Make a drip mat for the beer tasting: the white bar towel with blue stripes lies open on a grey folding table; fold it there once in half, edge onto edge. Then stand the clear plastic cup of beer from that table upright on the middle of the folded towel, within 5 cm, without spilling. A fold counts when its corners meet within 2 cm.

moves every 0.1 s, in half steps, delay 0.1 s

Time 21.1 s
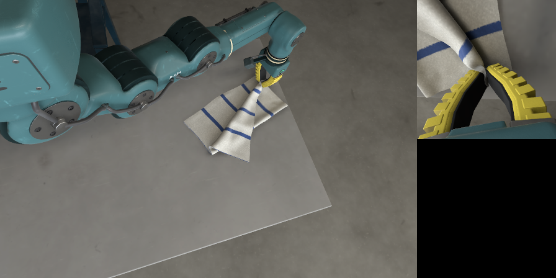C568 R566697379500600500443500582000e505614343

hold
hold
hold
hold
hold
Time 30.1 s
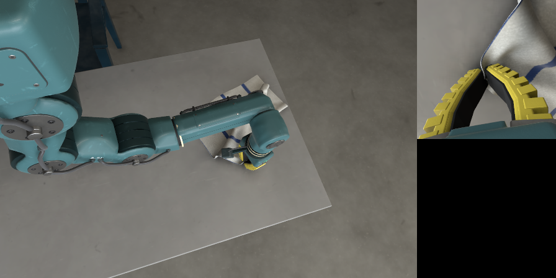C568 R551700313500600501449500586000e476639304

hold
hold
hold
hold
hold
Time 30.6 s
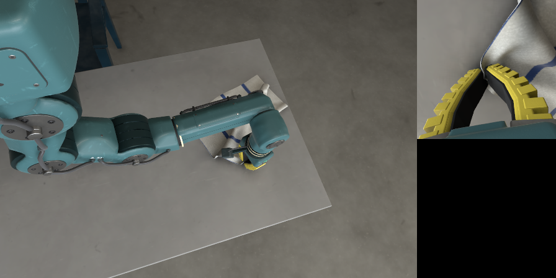C568 R551700313500600501449500586000e476639304

hold
hold
hold
hold
hold
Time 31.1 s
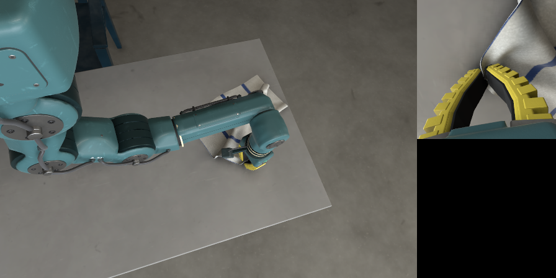C568 R551700313500600501449500586000e476639304

hold
hold
hold
hold
hold
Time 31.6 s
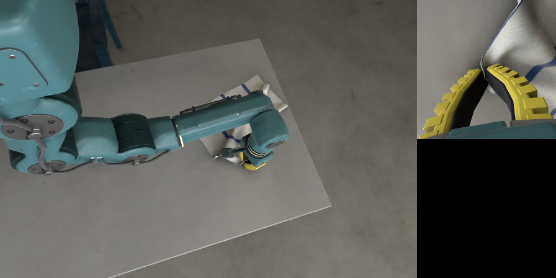C568 R551700313500600501449500586000e476639304

hold
hold
hold
R496478501
R489450505500496500500
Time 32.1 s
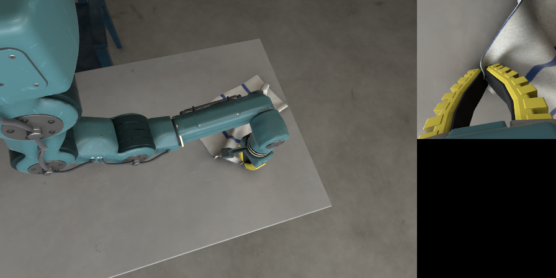C568 R550699313500600501449500586000e476638303

R478426514500484500500
R465416523498468501500
R450420533498456501500
R439430541498448501500
R427446546497444495500
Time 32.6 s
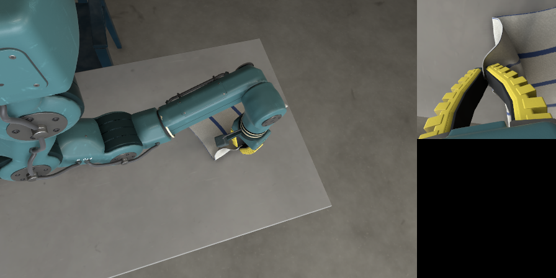C568 R541680319501600500429501570000e470636303

R422464552494442484500
R416486554488444467500
R416504554482446452500
R420526549480456446500
R431546544481468443500
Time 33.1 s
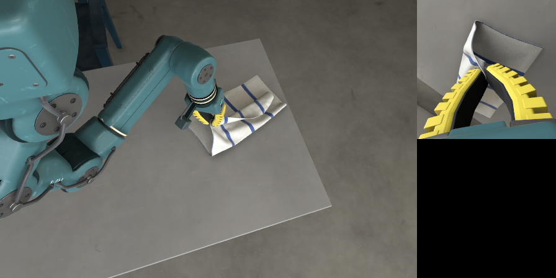C568 R520675334531595494408531525000e451636290

R446566538485482442500
R458578531492492448500
R475572519497496463500
R489558509499498481500
R497534502501498494500
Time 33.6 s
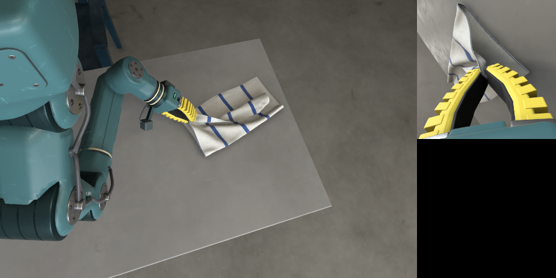C568 R508692341569571489429570509000e455640275

Re501516497
hold
hold
hold
hold
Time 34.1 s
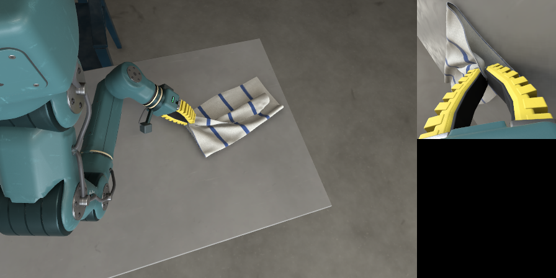C568 R508695341570571490430570509000e456642275

hold
hold
hold
hold
hold
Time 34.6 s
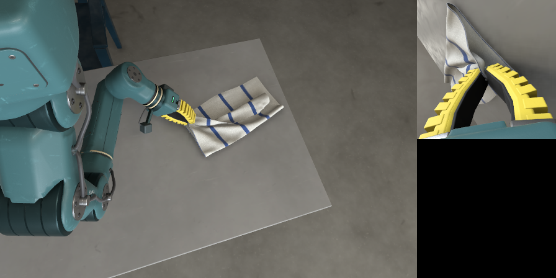C568 R508695341570571490430570509000e456642275

hold
hold
hold
hold
hold
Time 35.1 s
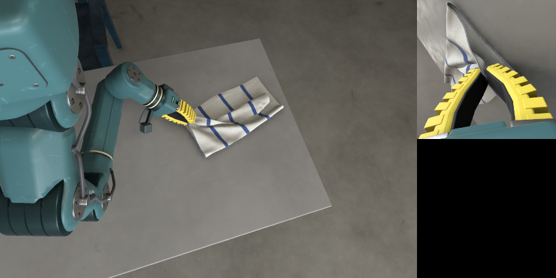C568 R508695341570571490430570509000e456642275

hold
hold
hold
hold
hold
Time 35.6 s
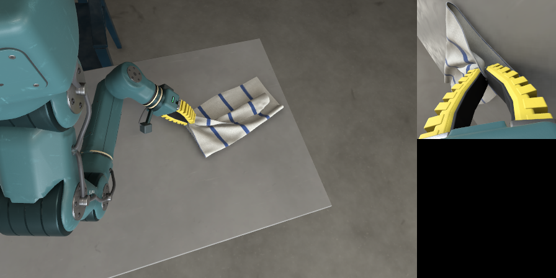C568 R508695341570571490430570509000e456642275

hold
hold
hold
hold
hold
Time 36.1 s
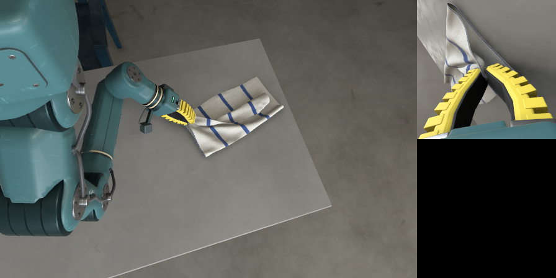C568 R508695341570571490430570509000e456642275

hold
hold
hold
hold
hold
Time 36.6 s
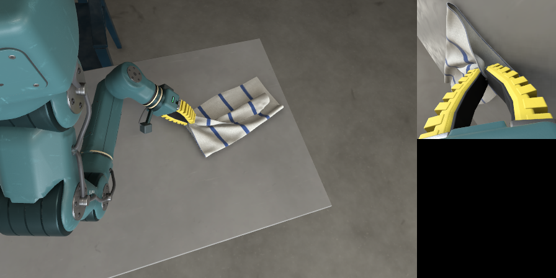C568 R508695341570571490430570509000e456642275

hold
hold
hold
hold
hold
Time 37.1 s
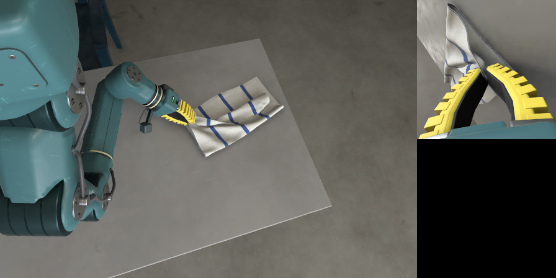C568 R508695341570571490430570509000e456642275

hold
hold
hold
hold
hold
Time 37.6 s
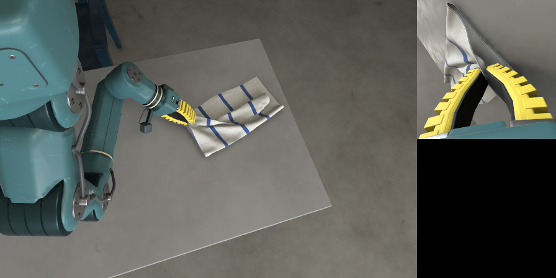C568 R508695341570571490430570509000e456642275

hold
hold
hold
hold
hold
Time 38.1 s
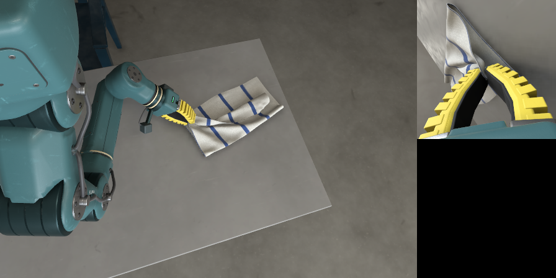C568 R508695341570571490430570509000e456642275

hold
hold
hold
hold
hold
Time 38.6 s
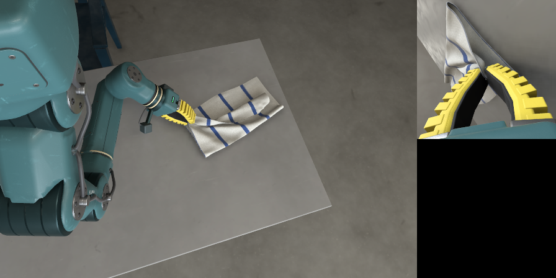C568 R508695341570571490430570509000e456642275

hold
hold
hold
hold
hold
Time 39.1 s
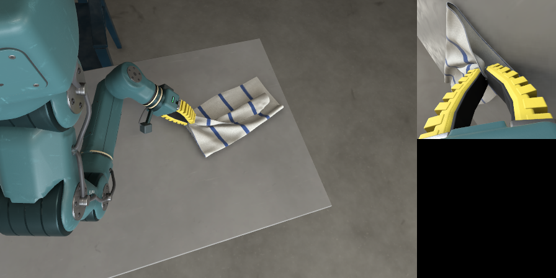C568 R508695341570571490430570509000e456642275

hold
hold
hold
hold
hold
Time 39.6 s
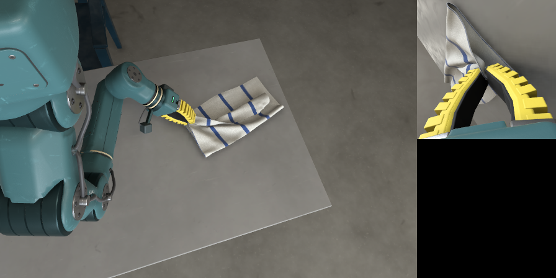C568 R508695341570571490430570509000e456642275

hold
hold
hold
hold
hold
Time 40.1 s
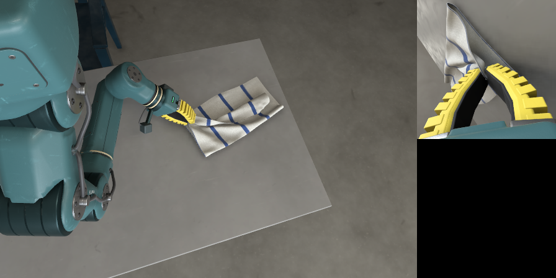C568 R508695341570571490430570509000e456642275

hold
hold
hold
hold
hold
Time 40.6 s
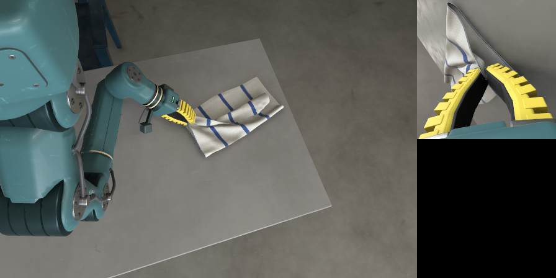C568 R508695341570571490430570509000e456642275

hold
hold
hold
hold
hold
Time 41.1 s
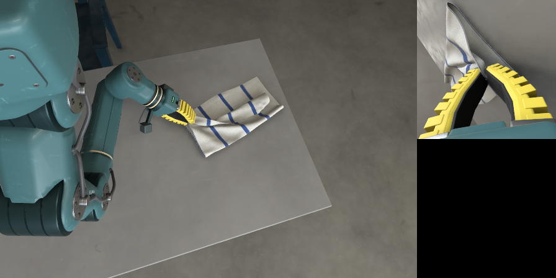C568 R508695341570571490430570509000e456642275

hold
hold
hold
hold
hold
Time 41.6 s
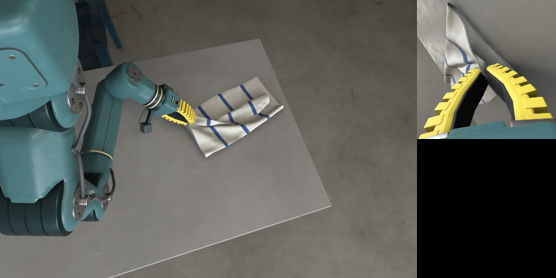C568 R508695341570571490430570509000e456642275

R494490506500506500500
R491482511502510499500
R490492517502510499500
R491510511500510500500
R494512506
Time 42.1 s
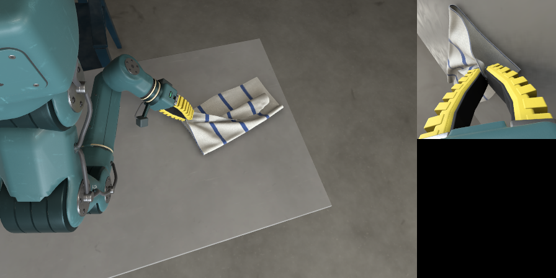C568 R506693344569571486431571514000e456643279

hold
hold
hold
hold
hold
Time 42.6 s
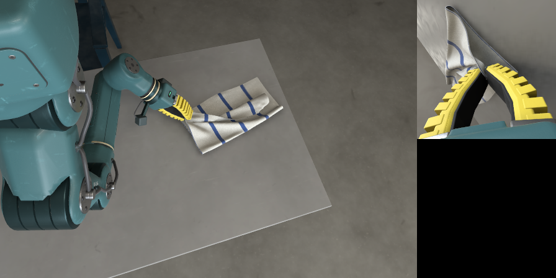C568 R506694344569571485431571515000e457643280

hold
hold
hold
hold
hold
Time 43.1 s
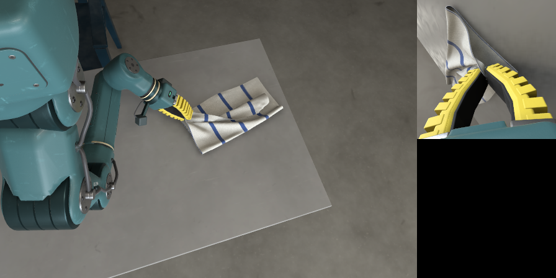C568 R506694344569571485431571515000e457643280

hold
hold
hold
R500498500500500500540
R500494500500500500540
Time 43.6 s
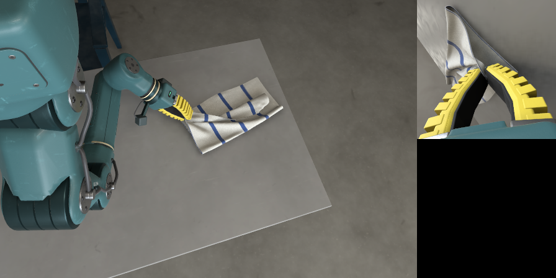C568 R506694344569571485431571515000e457643280

R500492500499500503540
R500500500504500521536
R500508500508500540500
R499512498510500551500
R498510501512500557500
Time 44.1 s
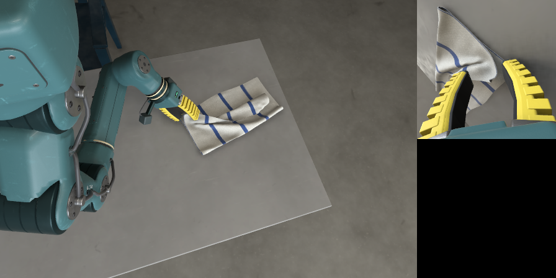C568 R506695344549587489415550518045e454642280

R496508501513500559500
R497508502512500557500
R497512502511500548500
R495514503508500538500
R481510503504500521500
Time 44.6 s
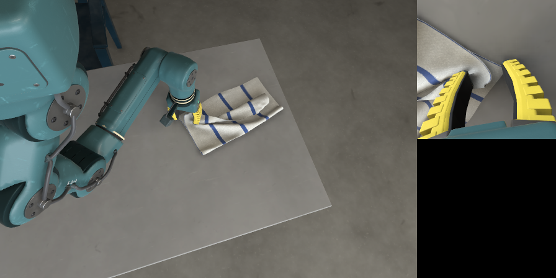C568 R505698345506600499402506521045e452641288

R468504507
R460502508
R461502510
R468492507
R477482506
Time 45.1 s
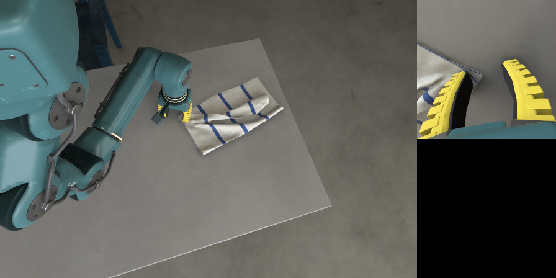C568 R496698347500600500402500521045e451641287

R488470503
R496462501
R500460500
R500466500
R500478500
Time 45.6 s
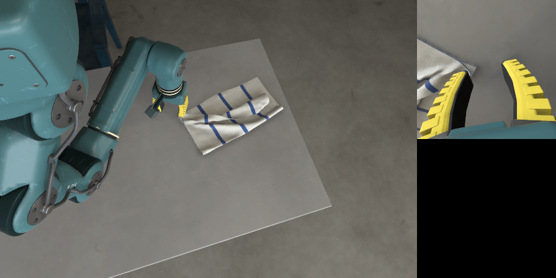C568 R494689347500600500402500521045e451639285

hold
hold
hold
R529498507500502500509
R561494515500508500500
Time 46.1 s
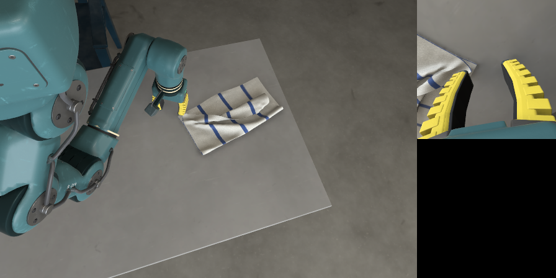C568 R496688347500600500402500522050e452639288

R586488524500520500500
R599490525500534500500
R606492525499542498500
R609494526499544498500
R609498526499544498500
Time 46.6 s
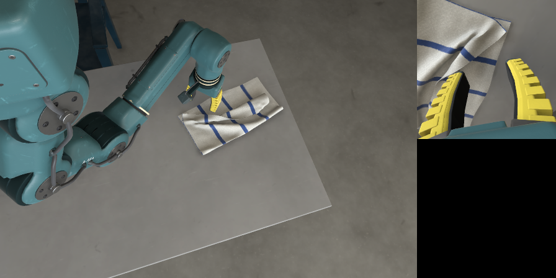C568 R519686353499600500412499547055e461640304

R609502526501546497500
R609502526501546497500
R606502525499544498500
R607504527501538497500
R606510525501532497500
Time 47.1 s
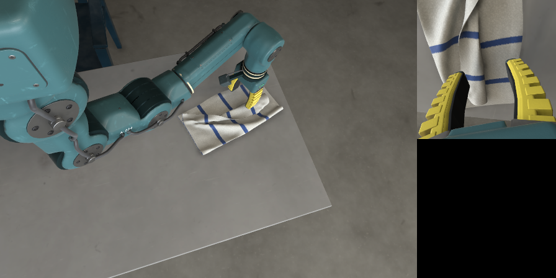C568 R548686360498600500438499578055e482634321

R591532521501520497500
R570554518
R536560510
R512546507
R496528512
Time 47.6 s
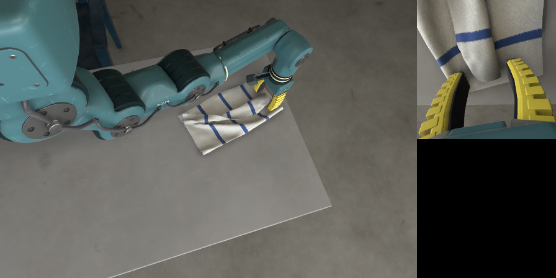C568 R567697364499600500447499585055e501624332

R490510524
R487500531
R487500531
R487502528
R488500529
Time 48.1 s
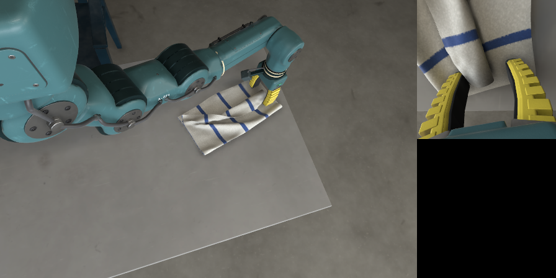C568 R564699371500600500447500585055e501623335

R487500531
R487500528
R491500516
R498500504500500500497
hold
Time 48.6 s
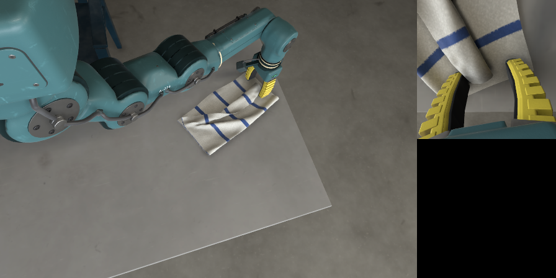C568 R561699377500600500447500585055e500622339

hold
hold
hold
R496494508
R490486514
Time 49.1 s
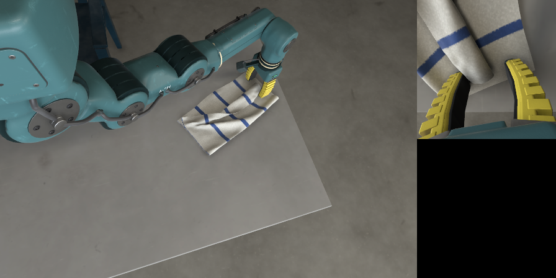C568 R561699377500600500447500585053e500622339

R488484518
R488488518
R491488518
R491490518
R493494512
